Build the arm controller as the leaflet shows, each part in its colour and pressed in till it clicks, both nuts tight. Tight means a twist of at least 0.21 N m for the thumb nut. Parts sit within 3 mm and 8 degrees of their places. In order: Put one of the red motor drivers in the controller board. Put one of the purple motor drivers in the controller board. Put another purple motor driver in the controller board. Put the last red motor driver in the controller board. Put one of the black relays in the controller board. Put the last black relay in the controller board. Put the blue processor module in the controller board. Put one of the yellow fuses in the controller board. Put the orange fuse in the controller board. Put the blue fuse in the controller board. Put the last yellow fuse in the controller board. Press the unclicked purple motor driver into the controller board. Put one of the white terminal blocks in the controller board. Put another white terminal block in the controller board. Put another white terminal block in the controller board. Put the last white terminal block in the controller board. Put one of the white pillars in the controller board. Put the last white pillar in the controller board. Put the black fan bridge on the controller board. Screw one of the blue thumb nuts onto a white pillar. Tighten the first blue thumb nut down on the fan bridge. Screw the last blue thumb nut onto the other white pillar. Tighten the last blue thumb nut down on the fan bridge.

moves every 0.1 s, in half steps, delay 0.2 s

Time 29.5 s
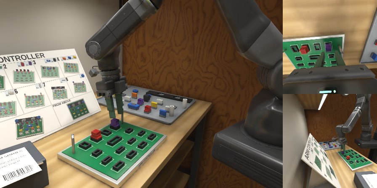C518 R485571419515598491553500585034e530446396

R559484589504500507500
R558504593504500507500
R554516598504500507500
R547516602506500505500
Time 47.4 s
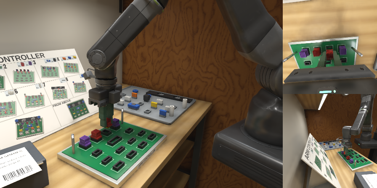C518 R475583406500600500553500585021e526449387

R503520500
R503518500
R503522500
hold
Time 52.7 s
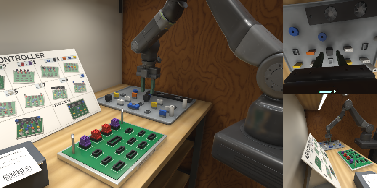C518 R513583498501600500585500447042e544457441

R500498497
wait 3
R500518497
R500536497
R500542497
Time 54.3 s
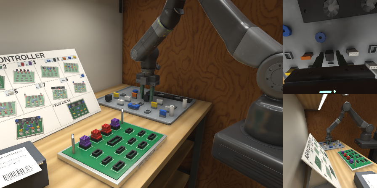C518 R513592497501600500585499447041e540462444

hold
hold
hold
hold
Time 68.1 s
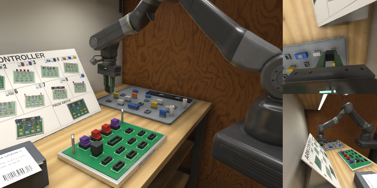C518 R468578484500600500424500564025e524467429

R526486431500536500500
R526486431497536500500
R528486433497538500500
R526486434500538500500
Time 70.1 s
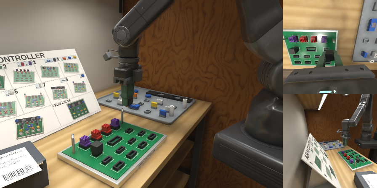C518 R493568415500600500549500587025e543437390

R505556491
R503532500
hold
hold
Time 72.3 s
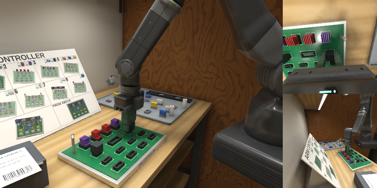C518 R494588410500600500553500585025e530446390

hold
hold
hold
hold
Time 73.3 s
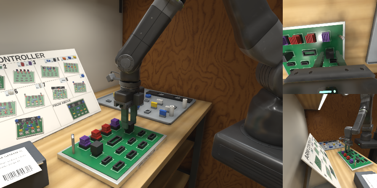C518 R495582411500600500553500585038e536441390

R534494590
R528508598
R521510600
R511508602
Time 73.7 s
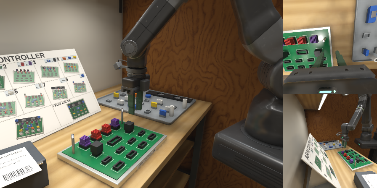C518 R501577427500600500553500585042e540440401

R500508602
R490508604
R484508601
R483506600
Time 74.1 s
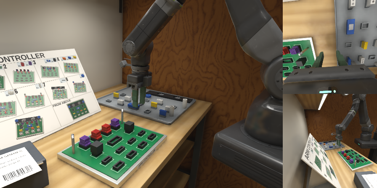C518 R502579449500600500553500585042e539445414

R484508592
R489522564
R495532534
R499522510
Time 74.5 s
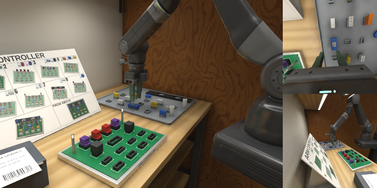C518 R498581469500600500553500585042e536452425

R501506501
hold
hold
R500512500
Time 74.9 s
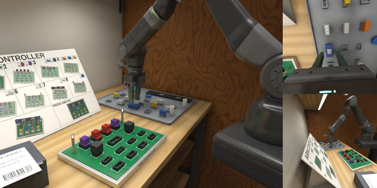C518 R497585472500600500553500585042e534454427

R499524499
R499530499
R500524497
R501514499
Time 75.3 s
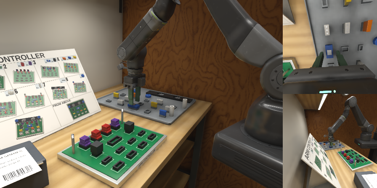C518 R497589472500600500553500585042e532457428

R501504499
hold
R501498499500500500460
R503498500500500500460
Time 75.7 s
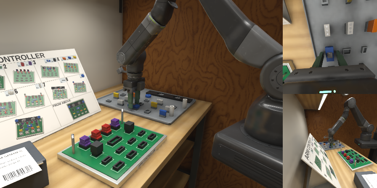C518 R497592472500600500553500585042e531458429

R503498500500500500460
hold
R501498499500500500464
hold
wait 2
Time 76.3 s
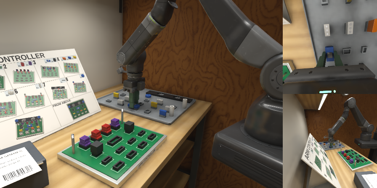C518 R497591472500600500553500585025e531458429

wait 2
R501486499
R501470499
R501452499
R500440494
R498428479500504500500
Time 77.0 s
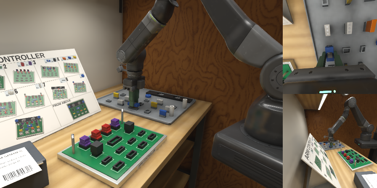C518 R497587472500600500553500585025e534455427

R496424463500508500500
R496438458500520500500
R495460456500530500500
R494478453499536501500
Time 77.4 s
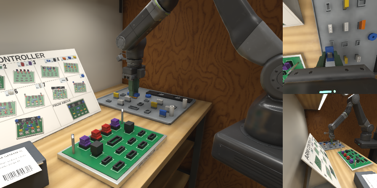C518 R496573467500600501557500582025e540446419

R494486448499536501500
R493488441500536500500
R491492437500536500500
R491494437500538500500
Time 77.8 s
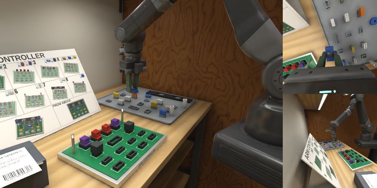C518 R494568456500600500576500564025e542442412

R491496437499538501500
R492496435499536501500
R492494435499536501500
R492494435499536499500
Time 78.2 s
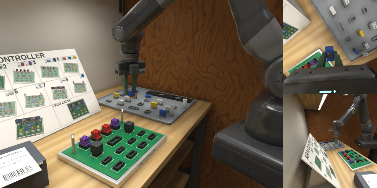C518 R492567441500600501592500538025e542439404

R491494437499536499500
R491494437500536500500
R492494435499538501500
R492494435499538501500
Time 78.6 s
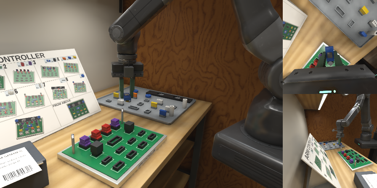C518 R490566427501600500599499512025e542438397

R492494435500536500500
R492496435500536500500
R491496437499536501500
R491498439499536501500
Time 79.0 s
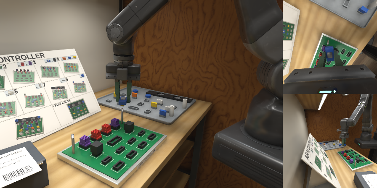C518 R488566415501600501599500488025e543436390

R493500444500536500500
R494506448500538500500
R496518455499536501500
R496542458499526501500
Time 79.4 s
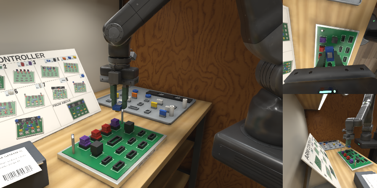C518 R486566402500600501592500462025e542436383

R496564463500514500500
R498566476
R501554490
R504530498499500501500
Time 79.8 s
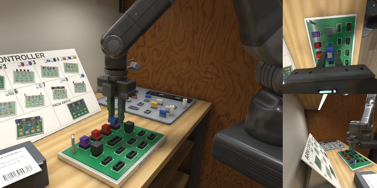C518 R484576394501600501585500447025e534442379

R503510500
hold
hold
R500512500
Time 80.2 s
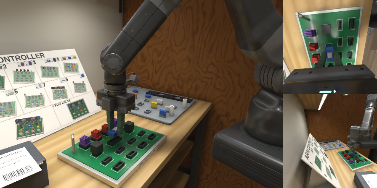C518 R484582393500600500585500447025e531444379

R497524500
R497526500
R500520500
R503518500
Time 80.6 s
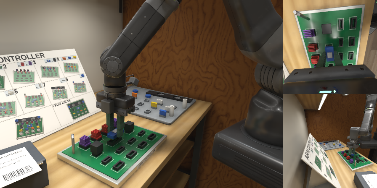C518 R484585393500600500585500447025e528447379

R503522500
R503520500
hold
R503508500
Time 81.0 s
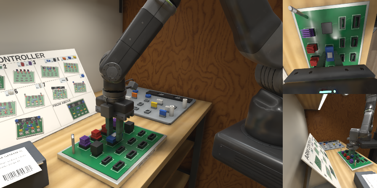C518 R483588393500600500585500447025e527448379

R503502500
R503500500
R503496500
hold
hold
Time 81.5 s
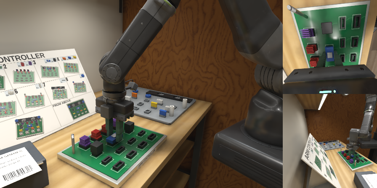C518 R483588393500600500585500447025e527448379

R503496500500500500513
hold
hold
hold
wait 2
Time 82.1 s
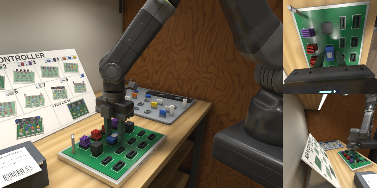C518 R483587393500600500585500447038e527448379

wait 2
R501478501
R506456505
R519444524
R537446546500500500509
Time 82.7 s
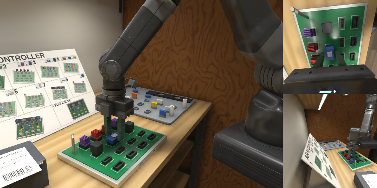C518 R484583393500600500585500447038e530445379

R551466568
R562490580
R562504586
R559504589
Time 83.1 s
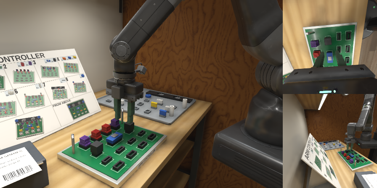C518 R493576406500600500585500447038e539439387

R551504595
R537504601
R517504604
R502504606
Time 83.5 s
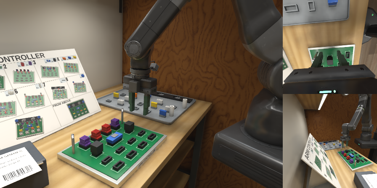C518 R504577429500600499585500447047e542438399

R483502605
R468502601
R459502599
R456502596
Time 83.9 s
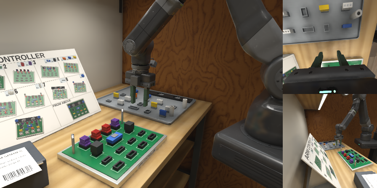C518 R500578449500600499585500447047e539443412

R456500596
R456500596
R453502596
R453502596
